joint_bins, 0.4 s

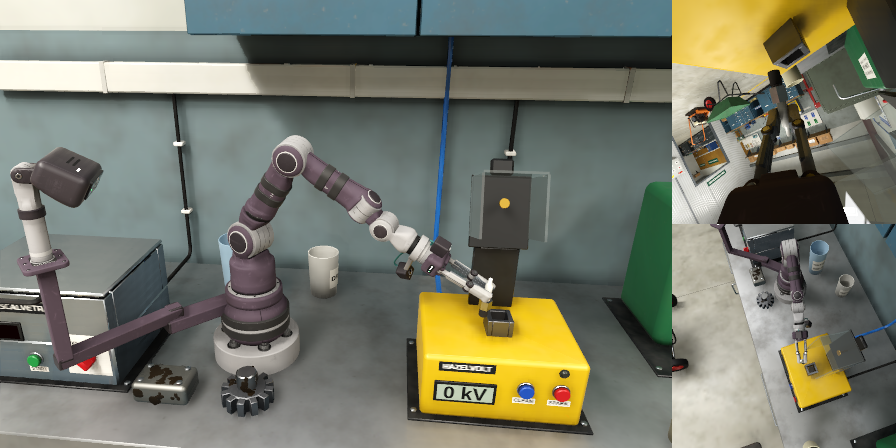R joints -19 24 16 108 5 -15 11, 358 223 1121, 75 47 -46, -42 88 22, 11. Camera 804 -436 1534, -73 58 -37, 62 78 0

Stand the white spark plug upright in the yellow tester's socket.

111 147 128 114 134 110 92 0
